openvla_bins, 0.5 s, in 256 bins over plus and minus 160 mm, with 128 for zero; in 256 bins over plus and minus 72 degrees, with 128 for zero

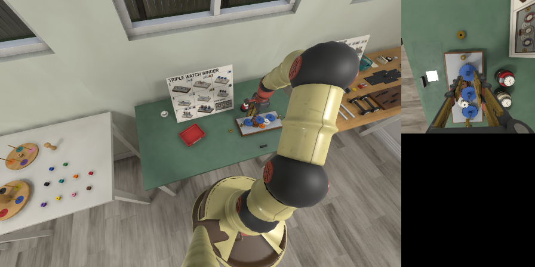R 322 -106 946, 0 47 88, -23 -86 46, 30. Base. Camera 887, 0 -47 -88

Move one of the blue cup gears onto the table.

128 132 133 128 128 128 57 128 128 128
